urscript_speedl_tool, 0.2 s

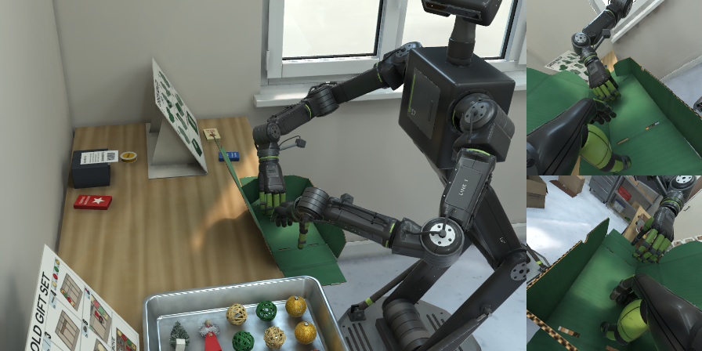R 61 974 1468, 0 100 0, 18 0 -98, 42, tips 17 17 124, 21 73 125, 4 74 125, -13 76 122, -28 78 110. L 104 929 1284, -4 99 14, 35 15 -93, 72, tips 15 -3 124, 21 -90 126, 4 -90 126, -12 -92 122, -28 -97 106. Base. Camera 1791, 1 51 86, 100 -2 0

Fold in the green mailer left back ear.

speedl(in_tool([-0.001, 0.002, -0.002, 0.00, 0.00, 0.00]), a=5) # right
rq_move(150) # right
set_thumb([0.000, 0.000, 0.000]) # right
set_index([0.000, 0.000, 0.000]) # right
set_middle([0.000, 0.000, 0.000]) # right
set_ring([0.000, 0.000, 0.000]) # right
set_little([0.000, 0.000, 0.000]) # right
speedl(in_tool([-0.050, 0.122, -0.050, 0.46, -0.01, -0.03]), a=5) # left
rq_move(118) # left
set_thumb([-0.001, -0.033, 0.001]) # left
set_index([-0.004, 0.023, 0.001]) # left
set_middle([-0.001, 0.037, 0.003]) # left
set_ring([0.000, 0.035, -0.001]) # left
set_little([0.005, 0.034, 0.012]) # left
set_base([0.000, 0.000, 0.00])
